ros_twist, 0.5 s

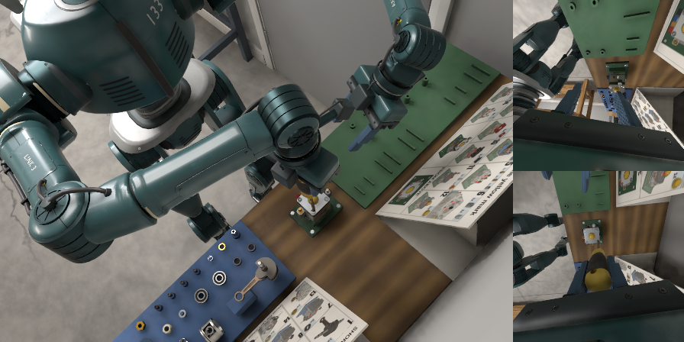R 461 51 240, 1 0 -100, 99 13 1, 33. L 417 198 160, -22 -54 -81, 93 -38 0, 60. Base. Camera 692 -94 888, -42 14 -89, 66 72 -20

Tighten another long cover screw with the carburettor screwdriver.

right_twist: {linear: {x: 0.001, y: -0.001, z: 0.010}, angular: {x: 0.00, y: 0.00, z: 1.43}}
right_gripper: {position: 0.000}
left_twist: {linear: {x: 0.000, y: 0.000, z: 0.000}, angular: {x: 0.00, y: 0.00, z: 0.00}}
left_gripper: {position: 0.060}
cmd_vel: {linear: {x: 0.000, y: 0.000}, angular: {z: 0.000}}
